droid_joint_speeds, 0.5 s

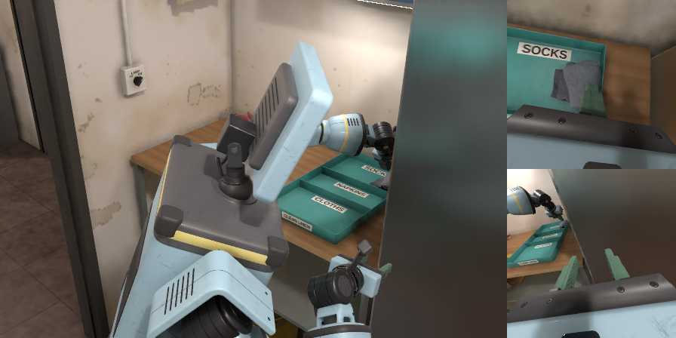R joints 62 25 -55 142 -164 69 38, 406 31 185, 64 72 -27, 74 -67 0, 50. L joints 113 57 -102 53 -106 56 43, 645 647 83, 43 36 -83, 64 -77 0, 0. Torso joints 452. Base. Camera 77 -955 969, 4 88 -47, 100 -5 0

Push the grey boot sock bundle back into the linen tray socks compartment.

[0.00, 0.00, 0.00, 0.00, 0.00, 0.00, 0.00, 0.55, -0.14, -0.12, 0.03, -0.23, 0.07, -0.12, -0.09, 1.00, 0.000, 0.000, 0.000, 0.000]
